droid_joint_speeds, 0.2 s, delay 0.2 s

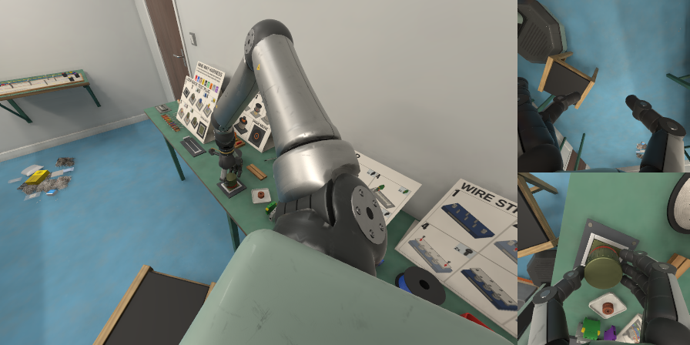R joints -50 135 -6 91 -24 26 -145, 479 -550 58, 0 0 -100, 5 -100 0, 51, tips 0 -36 145, 23 32 147, 0 33 147, -23 32 147. L joints 123 48 -130 75 -81 26 -25, 579 441 234, -1 -3 -100, 73 68 -3, 66, tips 0 42 141, 23 -102 129, 0 -42 143, -23 -102 129. Torso joints 728. Base. Head -63 43. Camera 93 -74 660, 33 -65 -69, -89 -46 0

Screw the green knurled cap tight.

[0.00, -0.22, 0.31, -0.03, -0.41, -0.10, 1.37, 0.73, 0.000, 0.064, -0.014, 0.000, -0.031, -0.008, 0.000, -0.033, -0.009, 0.000, -0.029, -0.005, 0.00, 0.00, 0.00, 0.00, 0.00, 0.00, 0.00, 0.48, 0.000, 0.000, 0.000, 0.000, 0.000, 0.000, 0.000, 0.000, 0.000, 0.000, 0.000, 0.000, 0.000, 0.000, 0.000, 0.00, 0.00, 0.00]
